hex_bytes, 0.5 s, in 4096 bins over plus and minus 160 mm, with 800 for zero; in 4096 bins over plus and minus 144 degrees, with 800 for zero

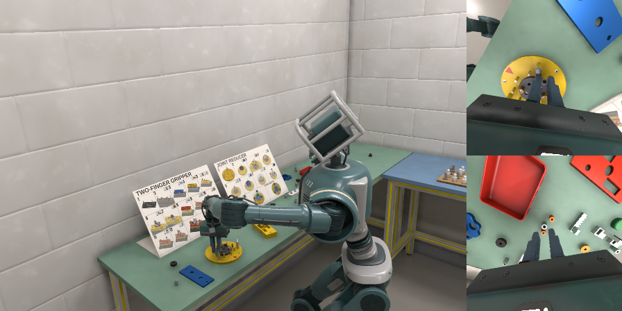R 474 791 2068, 1 100 0, 100 -1 -4, 18. L -118 817 1282, 0 100 0, -97 0 25, 12. Base. Camera 861, -2 31 95, 100 6 0

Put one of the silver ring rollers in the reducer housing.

8047FB9C080180091CD527FA803879800800800FF0800800800
